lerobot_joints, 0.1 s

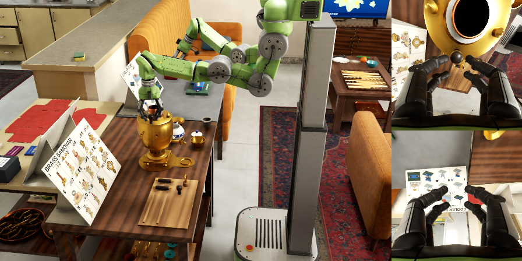R joints 29 -1 65 54 160 108 33, 630 -421 329, 52 -2 -85, 4 100 0, 30, tips 18 -23 147, 18 23 146, -18 23 147, -18 -23 146. L joints -1 14 80 7 43 -124 61, 619 189 296, 0 1 -100, -96 -29 0, 31, tips 19 24 147, 18 -23 147, -18 -23 147, -18 23 147. Torso joints 822. Base. Camera 162 1730 1111, 14 -86 -49, -99 -15 -2
{"right_j1.pos": 28.9, "right_j2.pos": -1.1, "right_j3.pos": 65.2, "right_j4.pos": 54.3, "right_j5.pos": 159.6, "right_j6.pos": 107.6, "right_j7.pos": 32.7, "right_grip.pos": 24, "right_thumb_x.pos": 18.4, "right_thumb_y.pos": -23.3, "right_thumb_z.pos": 146.6, "right_index_x.pos": 18.4, "right_index_y.pos": 22.9, "right_index_z.pos": 146.2, "right_middle_x.pos": -18.4, "right_middle_y.pos": 23.2, "right_middle_z.pos": 146.9, "right_ring_x.pos": -18.4, "right_ring_y.pos": -23.3, "right_ring_z.pos": 146.3, "left_j1.pos": -1.1, "left_j2.pos": 14.1, "left_j3.pos": 80.4, "left_j4.pos": 6.7, "left_j5.pos": 42.9, "left_j6.pos": -124.2, "left_j7.pos": 61.3, "left_grip.pos": 24, "left_thumb_x.pos": 18.8, "left_thumb_y.pos": 23.6, "left_thumb_z.pos": 147.2, "left_index_x.pos": 18.4, "left_index_y.pos": -23.1, "left_index_z.pos": 147.0, "left_middle_x.pos": -18.4, "left_middle_y.pos": -22.8, "left_middle_z.pos": 146.7, "left_ring_x.pos": -18.4, "left_ring_y.pos": 22.9, "left_ring_z.pos": 146.7, "t1.pos": 821.9, "forward.pos": 0.0, "left.pos": 0.0, "turn_left.pos": 0.0}

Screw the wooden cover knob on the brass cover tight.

{"right_j1.pos": 28.9, "right_j2.pos": -1.2, "right_j3.pos": 65.2, "right_j4.pos": 54.3, "right_j5.pos": 159.6, "right_j6.pos": 107.6, "right_j7.pos": 32.7, "right_grip.pos": 24, "right_thumb_x.pos": 18.3, "right_thumb_y.pos": -23.4, "right_thumb_z.pos": 146.6, "right_index_x.pos": 18.4, "right_index_y.pos": 23.0, "right_index_z.pos": 146.2, "right_middle_x.pos": -18.4, "right_middle_y.pos": 23.0, "right_middle_z.pos": 146.8, "right_ring_x.pos": -18.4, "right_ring_y.pos": -23.2, "right_ring_z.pos": 146.2, "left_j1.pos": -1.4, "left_j2.pos": 12.7, "left_j3.pos": 85.3, "left_j4.pos": 1.4, "left_j5.pos": 41.6, "left_j6.pos": -121.5, "left_j7.pos": 87.1, "left_grip.pos": 24, "left_thumb_x.pos": 18.8, "left_thumb_y.pos": 23.8, "left_thumb_z.pos": 147.1, "left_index_x.pos": 18.4, "left_index_y.pos": -22.9, "left_index_z.pos": 147.0, "left_middle_x.pos": -18.4, "left_middle_y.pos": -22.6, "left_middle_z.pos": 146.0, "left_ring_x.pos": -18.4, "left_ring_y.pos": 22.9, "left_ring_z.pos": 146.0, "t1.pos": 821.9, "forward.pos": -0.1, "left.pos": 0.0, "turn_left.pos": 0.0}
